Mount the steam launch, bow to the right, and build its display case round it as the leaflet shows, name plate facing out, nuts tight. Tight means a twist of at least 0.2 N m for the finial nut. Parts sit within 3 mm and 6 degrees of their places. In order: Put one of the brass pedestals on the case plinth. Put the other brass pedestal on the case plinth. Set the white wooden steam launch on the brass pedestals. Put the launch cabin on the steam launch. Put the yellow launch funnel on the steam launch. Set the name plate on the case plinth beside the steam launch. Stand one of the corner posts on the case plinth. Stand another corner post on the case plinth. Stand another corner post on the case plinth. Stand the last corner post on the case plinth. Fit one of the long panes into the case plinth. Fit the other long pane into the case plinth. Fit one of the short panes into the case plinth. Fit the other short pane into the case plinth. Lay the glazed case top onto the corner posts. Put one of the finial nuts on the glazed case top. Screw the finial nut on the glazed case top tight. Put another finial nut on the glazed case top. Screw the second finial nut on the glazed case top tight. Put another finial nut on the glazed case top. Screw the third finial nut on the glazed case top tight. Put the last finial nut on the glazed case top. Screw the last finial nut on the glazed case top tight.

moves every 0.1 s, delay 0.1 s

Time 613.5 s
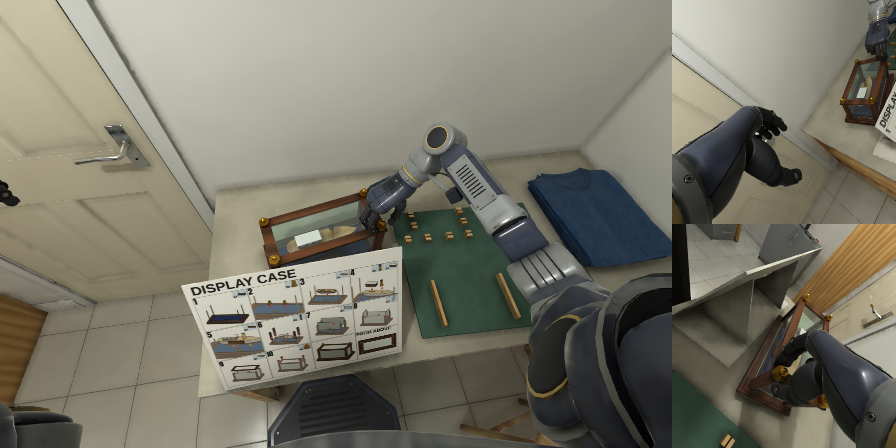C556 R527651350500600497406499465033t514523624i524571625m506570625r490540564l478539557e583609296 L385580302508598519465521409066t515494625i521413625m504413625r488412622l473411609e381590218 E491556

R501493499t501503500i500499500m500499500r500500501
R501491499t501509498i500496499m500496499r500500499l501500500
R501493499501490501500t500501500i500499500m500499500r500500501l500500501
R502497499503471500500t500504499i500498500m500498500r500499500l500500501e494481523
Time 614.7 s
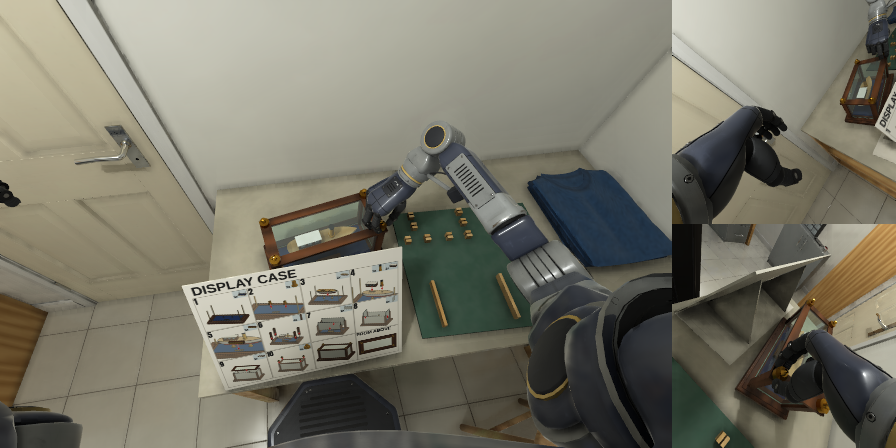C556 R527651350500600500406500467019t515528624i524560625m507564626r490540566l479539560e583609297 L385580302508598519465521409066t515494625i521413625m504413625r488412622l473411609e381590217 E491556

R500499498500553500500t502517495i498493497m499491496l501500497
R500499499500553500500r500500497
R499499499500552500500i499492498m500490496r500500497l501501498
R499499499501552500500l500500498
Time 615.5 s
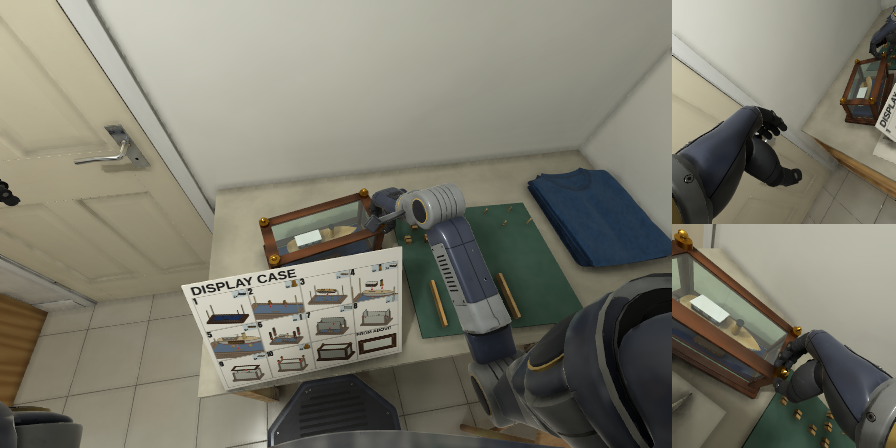C556 R527651350499600500462500593016t514531624i525559625m506563625r490540560l479540554e566631261 L385580302508598519465521409066t515494625i521413625m504413625r488412622l473411609e381590218 E491556

R500500499499550499500t503516495i498493497r500501498l500501498
R500500500499551500500
R500497500500542500500t502508498i499496499m500494498
R500491499500520499500t500501500i500499500m500499500r500500501l500500501
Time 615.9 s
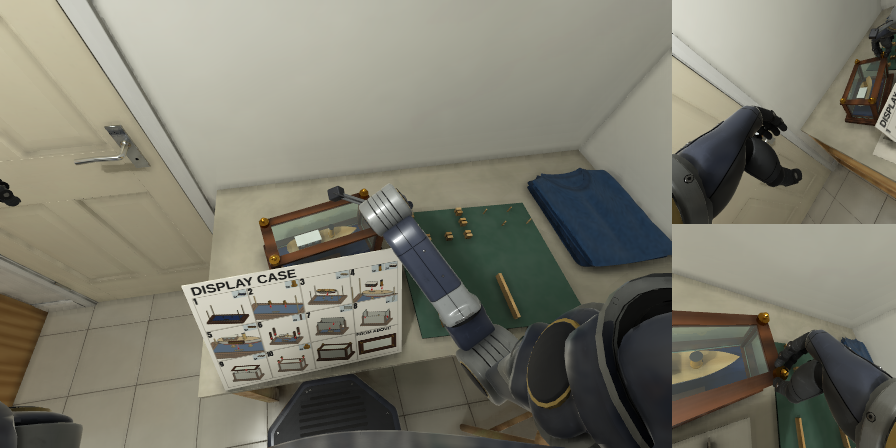C556 R526651351499600500546500589016t514531624i524559625m506563625r490541557l478541552e563630269 L385580302508598519465521409066t515494625i521413625m504413625r488412622l473411609e381590218 E491556

R500489498t500499500i500501500m500501500
Rt500497500i500503500m500503500
Ri500508500m500504500r500500502l500500502
Rr500499504
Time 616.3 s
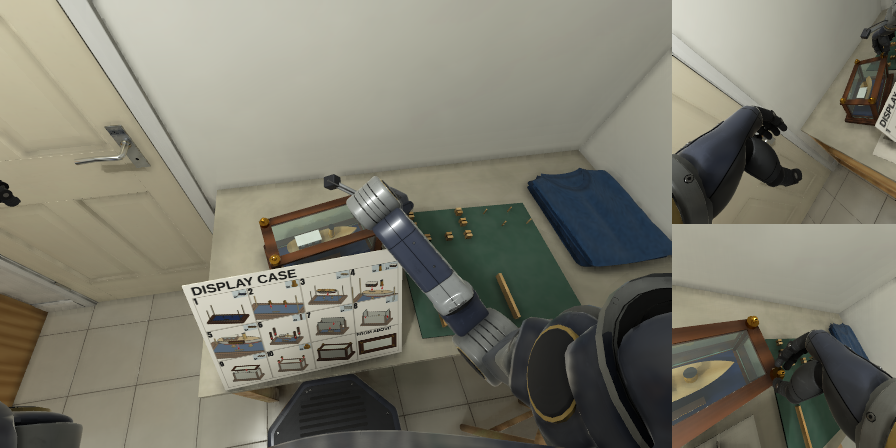C556 R526648350500600501554500584019t514529624i524561625m506565626r490541558l478541553e563628276 L385580302508598520465521409066t515494625i521413625m504413625r488412622l473411609e381590218 E491556

Rl501498503
R501500500l501498503
R501500499500497500500r500500502l500500503
R501499498500481500500t501499501i499500500r500500502l500500503e506503485
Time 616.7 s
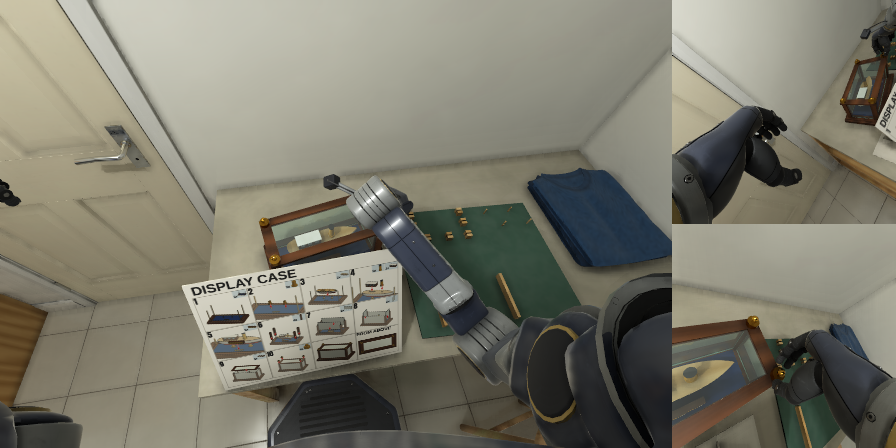C556 R526648350500600500554500584024t514527624i524567625m506567625r491540562l479539556e563628276 L385580302508598519465521409066t515494625i521413625m504413625r488412622l473411609e381590218 E491556

R501499498500463500500r500500502
R502499498500454500500r500500502
R502499498500452500500l500500501e506504476
R502499498501452501500r500500502
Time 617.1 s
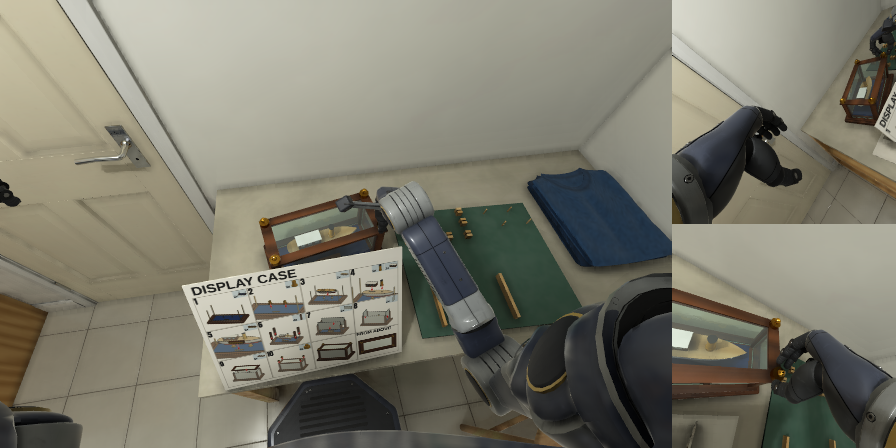C556 R526648350500600499500501600025t515527625i523567625m506567625r491540565l479539559e565630266 L385580302508598520465521409066t515494625i521413625m504413625r488412622l473411609e381590218 E491556

R502499499501452501500
R502500499500452500500e531488517
R502500499500451500500
R503500499500451501500
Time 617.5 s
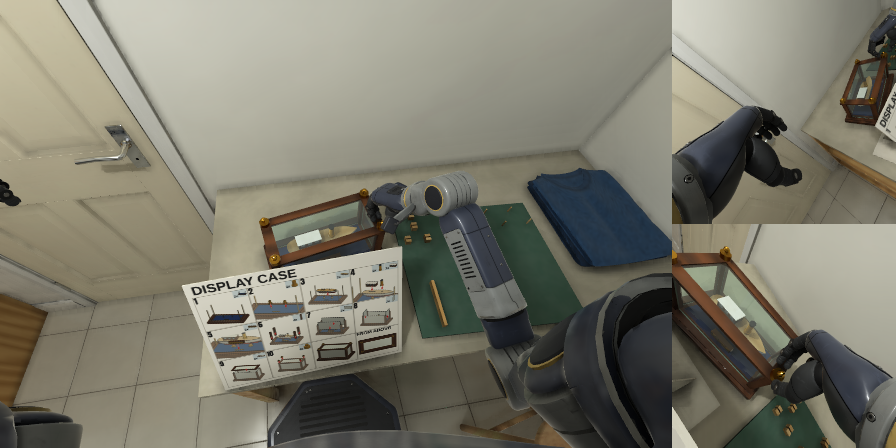C556 R527648350501600500433501574025t515527625i523567625m506567625r491540566l478539560e573628266 L385580303508598519465521409066t515494625i521413625m504413625r488412622l473411609e381590218 E491556

R503499499500452501500
R502499499499452500500
R501499499499452500500
R501499500500452501500
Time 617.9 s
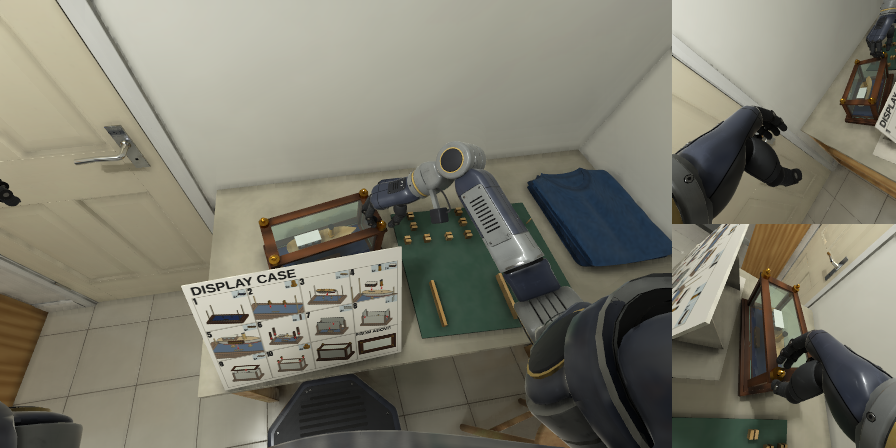C556 R527648350501600500400501509025t515527625i523567625m506567625r491540566l478539560e585618282 L385580302508598520465521409066t515494625i521413625m504413625r488412622l473411609e381590218 E491556

R502499500500452501500t500505500i500497500m500497500
R502500500500452500500t500506500i500496500m500495500e489469544
R501502500500454500500t500506500i500496500m500495500
R501505500500472500500t500504500i500496500m500495500
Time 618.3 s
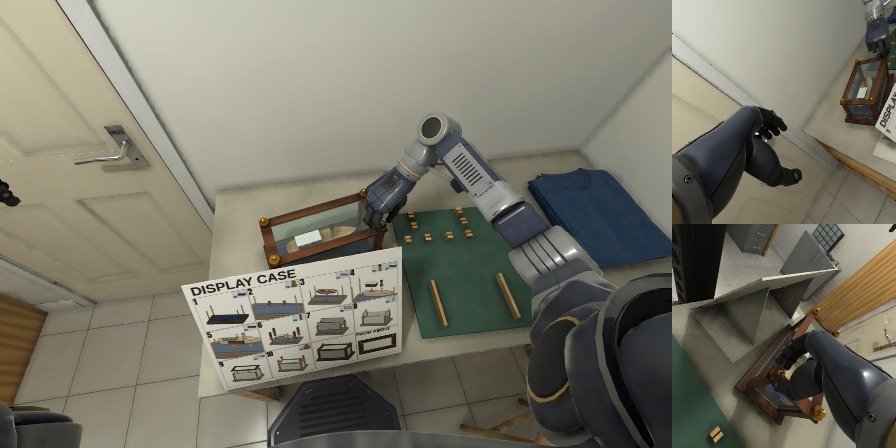C556 R527648350500600500416500447019t515530625i523564625m506564625r491540566l478539560e583605301 L385580302508598519465521409066t515494625i521413625m504413625r488412622l473411609e381590218 E491556

R500508499500496500500t500504499i500499500m500499499r500500499
R501507498501522500500t500508497i500497499m500497498r500500498l501500499
R501506497500542500500r500500497l501500497e517525465
R501505497499551500500t501508498e515530455
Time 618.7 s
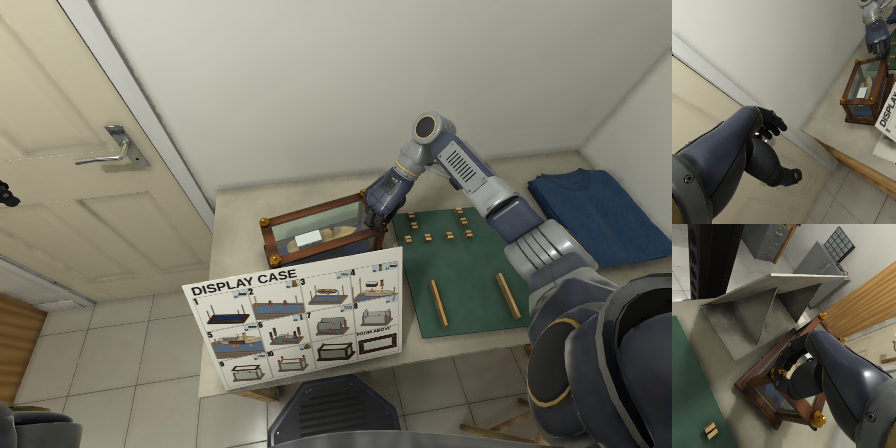C556 R528650350500600501416500445013t514533624i524561625m506562625r491540565l479539559e582604303 L385580302508598520465521409066t515494625i521413625m504413625r488412622l473411609e381590218 E491556

R500505498499554500500r499501498e507533450
R499505498500554500500e498533449
R499505498500554500500
R499505499500554501500r500501499l500501499
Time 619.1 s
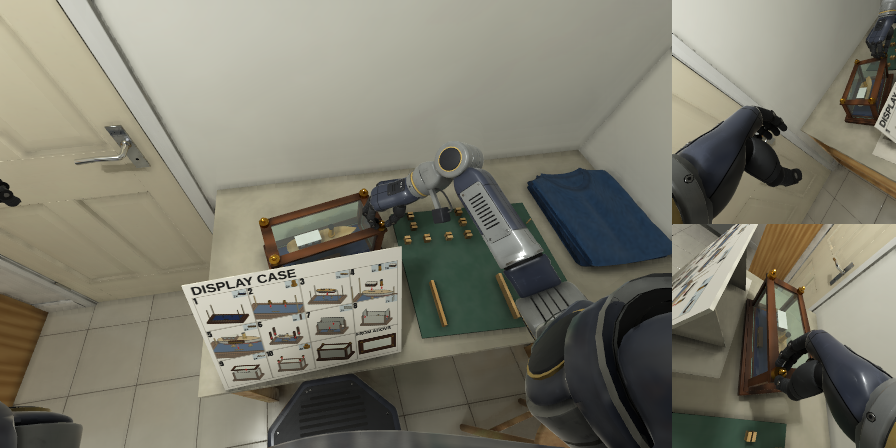C556 R527650350501600501402500522012t513534624i524560625m506562625r490541563l479539557e586616284 L385580302508598520465521409066t515494625i521413625m504413625r488412622l473411609e381590218 E491556

R499505499500553501500
R499505499499553501500
R499505500499554501500
R499505500500553500500
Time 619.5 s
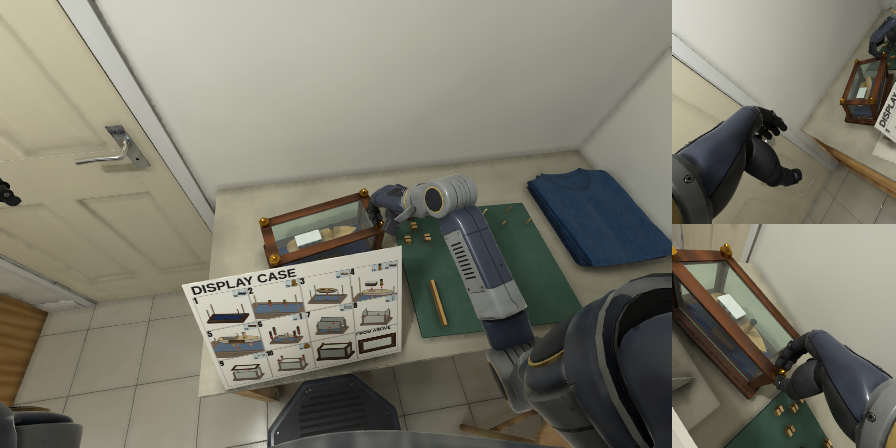C556 R527650350500600500448500585011t513535624i524560625m506563625r490541562l479540556e573628266 L385580303508598520465521409066t515494625i521413625m504413625r488412622l473411609e381590219 E491556

R499505500500552500500
R500505500500551501500e494499516
R500505500500550501500t502505499r500500499
R500501500500536501500t501502500i500499500m500498500
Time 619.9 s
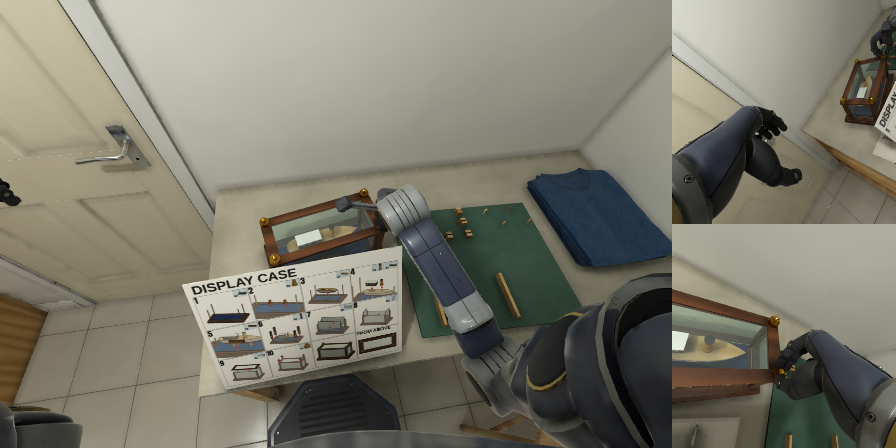C556 R527650351500600500523500597011t513535624i524560625m506563625r490541562l479540556e565630266 L385580303508598520465521409066t515494625i521413625m504413625r488412622l473411609e381590219 E491556

R500496500t500499500i500501500m500501500r500500501
R501495499t500498500i500502500m500502500r500500501
R501496499501500500500t500497500i500504500m500503500
Rt500495500
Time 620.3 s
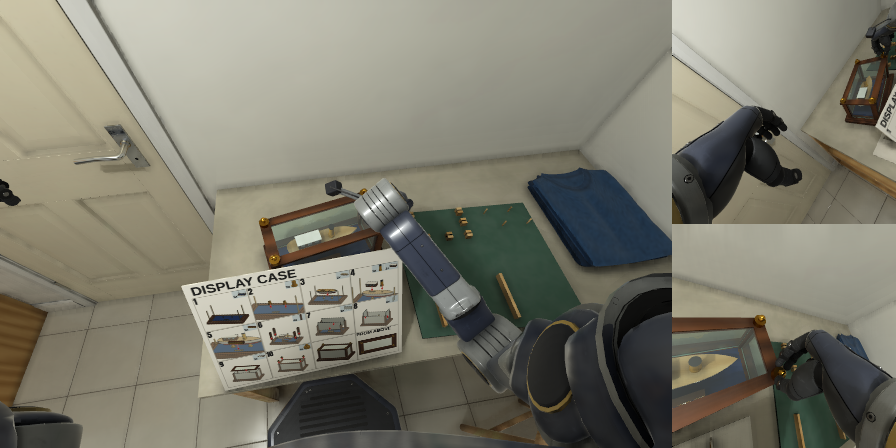C556 R526649350500600500543500590014t513534624i524562625m506564625r490541562l479540556e564629273 L385580302508598519465521409066t515494625i521413625m504413625r488412622l473411609e381590218 E491556

Rt501495500i500503500r500500502l500500502
Rt502496500i500503500
Rr500500502
R502499500t501498501i500501501r500500502l500499501
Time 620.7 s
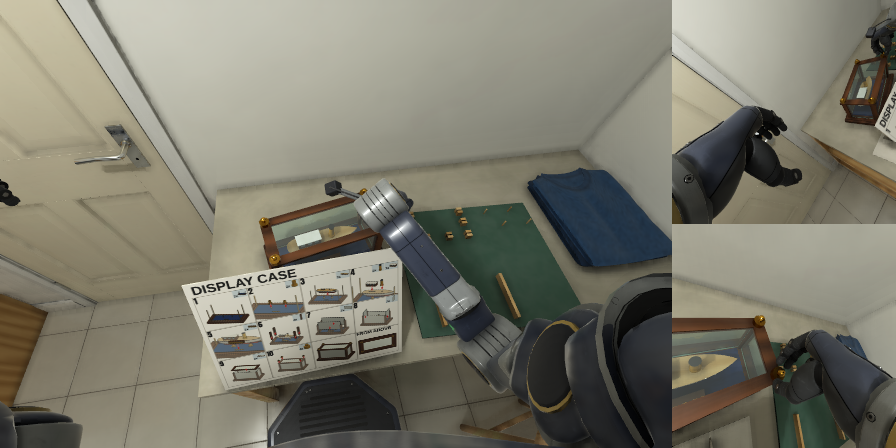C556 R526648350500600500543500590022t514529624i524565625m506566625r490541564l478540557e564629273 L385580302508598520465521409066t515494625i521413625m504413625r488412622l473411609e381590218 E491556

hold
R502499500m500501500r500499501l500499501
Rr500499501
Rl501500501
hold
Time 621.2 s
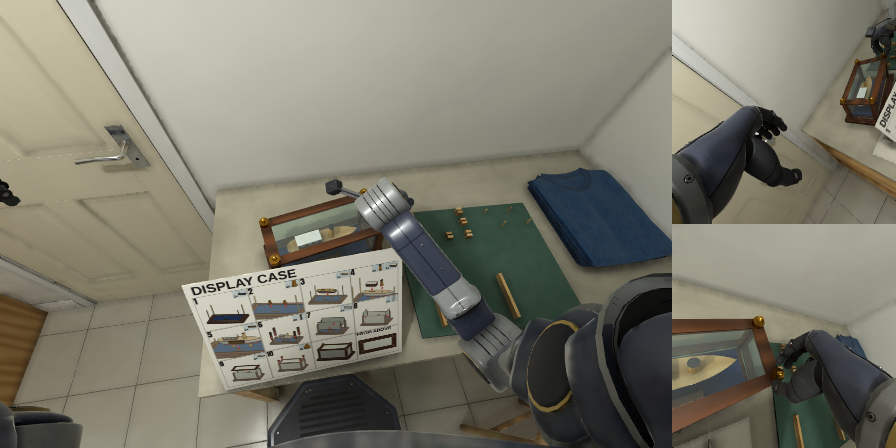C556 R527648351500600500543500590025t515527625i524566626m506567625r490540566l478539559e565629274 L385580302508598520465521409066t515494625i521413625m504413625r488412622l473411609e381590218 E491556

R501500499500493500500
R501500498500473500500
R502499497500455501500
R503499497500448501500e509502478
